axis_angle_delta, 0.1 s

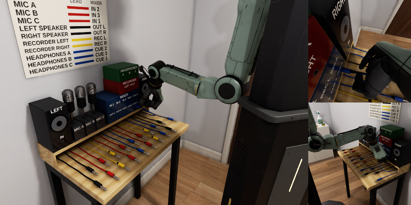R 498 251 92, 14 55 -82, 50 -76 -42, 5, tips 22 39 129, 24 74 131, 8 52 88, -14 48 80. Base. Camera -464 469 539, 88 -25 -39, -27 -96 2

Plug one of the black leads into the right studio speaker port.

position: -1.4 -1.8 1.2; rotation: -0.15 0.16 0.97 4.8; gripper: 0.5; thumb: 0.0 0.0 0.0; index: 0.0 0.0 0.0; middle: -0.1 0.0 0.1; ring: 0.0 0.0 0.0
base: 0.0 0.0 0.0
